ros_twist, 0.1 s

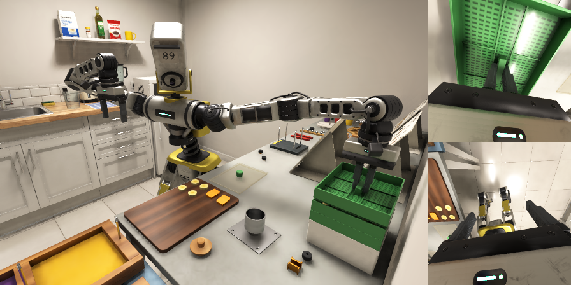R 281 -111 262, 0 0 -100, 0 -100 0, 110. L 151 752 167, 0 0 -100, -19 -98 0, 14. Base. Camera 809 716 486, -78 -51 -35, -55 83 0

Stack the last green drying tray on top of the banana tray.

right_twist: {linear: {x: 0.000, y: 0.000, z: 0.000}, angular: {x: 0.00, y: 0.00, z: 0.00}}
right_gripper: {position: 0.110}
left_twist: {linear: {x: 0.000, y: 0.000, z: 0.000}, angular: {x: 0.00, y: 0.00, z: 0.00}}
left_gripper: {position: 0.000}
cmd_vel: {linear: {x: 0.000, y: 0.000}, angular: {z: 0.00}}
